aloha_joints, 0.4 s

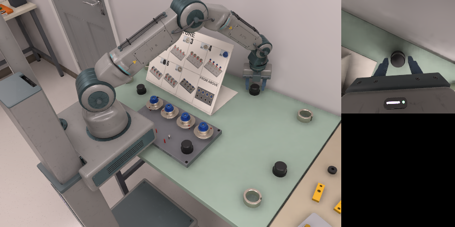R joints 25 59 2 75 8 43 -60, 655 -242 33, 12 8 -99, 50 -87 -1, 55. Torso joints 612. Base. Camera -251 -729 850, 47 56 -68, 68 -72 -12
[0.443, 1.026, 0.028, 1.300, 0.142, 0.746, -1.053, 0.50, 0.612, 0.000, 0.000, 0.000]

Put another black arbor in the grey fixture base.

[0.444, 1.034, 0.029, 1.295, 0.142, 0.745, -1.053, 0.25, 0.612, 0.000, 0.000, 0.000]
